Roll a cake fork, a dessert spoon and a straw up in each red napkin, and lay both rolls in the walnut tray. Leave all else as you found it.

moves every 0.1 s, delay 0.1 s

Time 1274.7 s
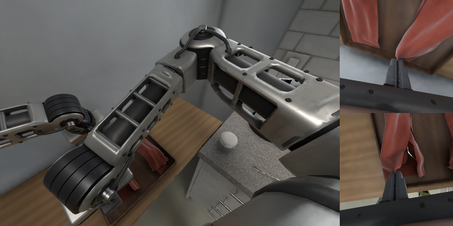C545 R459596272478597512570507571002e515525320 L433599321487592536431517430002e385541254 E478545

L498496499502500498500
L499498499501500499500
L500499500501500499500
hold
hold
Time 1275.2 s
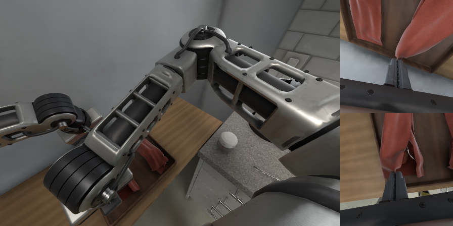C545 R459596272478597512570507571002e515525320 L432598320489592538432521430002e384541252 E478545

hold
L499500499
L497500497499500501500
L496499495
L495499493499500501500
L495499492498500501500
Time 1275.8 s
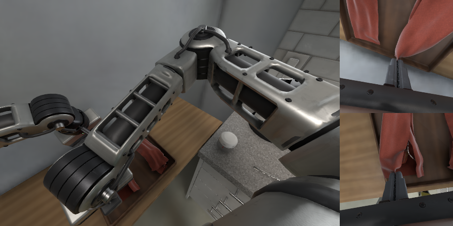C545 R459596272478597512570507571002e515525320 L430597318488592537432520430002e383540250 E478545

L495500492498500501500
L494501493498500502500
L493502493498500502500
L494504493498500502500
L494507493
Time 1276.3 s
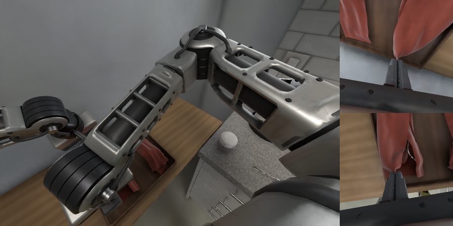C545 R459596272478597512570507571002e515525320 L427598314485593534431515429002e382540248 E478545

L495509494498500501500
L495509495498500502500
L496508496
L497507497499500501500
L498506498499500501500
